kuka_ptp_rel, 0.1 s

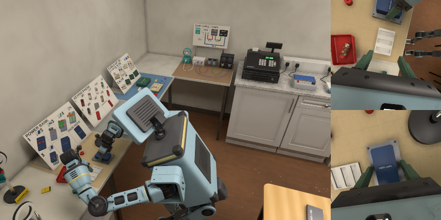R joints 116 24 -82 102 -114 96 86, 556 -85 885, 34 -7 -94, -20 -98 0, 78. L joints 111 26 -55 79 -87 101 -49, 582 115 969, -8 -41 -91, -98 19 0, 70. Torso joints 339. Camera -39 993 2084, 12 -81 -58, -99 -14 -1

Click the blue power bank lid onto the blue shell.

R: PTP_REL {A1 0.21, A2 0.01, A3 0.19, A4 0.03, A5 0.24, A6 0.22, A7 -0.05}
